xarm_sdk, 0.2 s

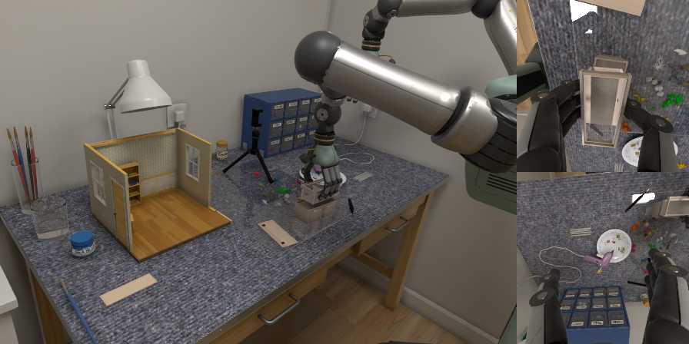R 566 -146 335, 0 0 -100, 0 100 0, 126, tips 0 -75 145, 23 74 147, 0 74 147, -23 74 147. L 480 155 95, -6 2 -100, 100 -7 -6, 44, tips 0 32 145, 23 -30 146, 0 -30 147, -23 -30 147. Camera -62 988 573, 63 -66 -41, -70 -71 8
right.set_servo_cartesian([565.5, -146.4, 335.4, -179.9, -0.1, 180.0])
right.set_gripper_position(850)
right.move_thumb(0.0, -75.3, 145.1)
right.move_index(23.0, 73.6, 146.7)
right.move_middle(0.0, 73.6, 146.7)
right.move_ring(-23.0, 73.6, 146.7)
left.set_servo_cartesian([479.7, 154.6, 94.7, -176.5, -0.9, 86.1])
left.set_gripper_position(298)
left.move_thumb(0.0, 31.9, 144.6)
left.move_index(23.0, -30.1, 146.5)
left.move_middle(0.0, -30.0, 146.6)
left.move_ring(-23.0, -29.9, 146.6)

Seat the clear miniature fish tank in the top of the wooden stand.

right.set_servo_cartesian([565.5, -145.9, 335.5, -179.9, -0.1, 180.0])
left.set_servo_cartesian([480.8, 144.8, 91.9, -176.4, -0.9, 83.6])
left.set_gripper_position(200)
left.move_thumb(0.0, 18.6, 141.4)
left.move_index(23.0, -23.7, 144.9)
left.move_middle(0.0, -23.6, 144.9)
left.move_ring(-23.0, -23.4, 144.9)
